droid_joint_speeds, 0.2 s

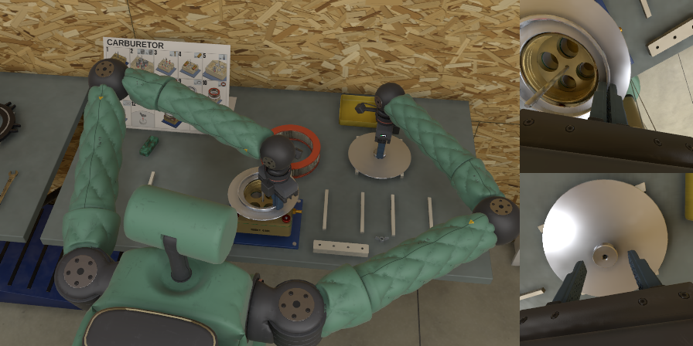R joints 96 56 -97 95 93 -87 130, 822 -394 52, 0 0 -100, 100 -3 0, 62. L joints 107 16 -90 126 -75 84 -110, 455 -133 157, 0 0 -100, -64 -77 0, 3. Torso joints 528. Base. Camera -575 -334 1512, 63 15 -76, 21 -98 -2

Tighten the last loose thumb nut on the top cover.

[0.00, 0.00, 0.00, -0.01, 0.00, 0.00, 0.00, 0.43, 0.00, 0.00, 0.00, 0.00, 0.00, 0.00, 0.00, 1.00, 0.000, 0.000, 0.000, 0.00]
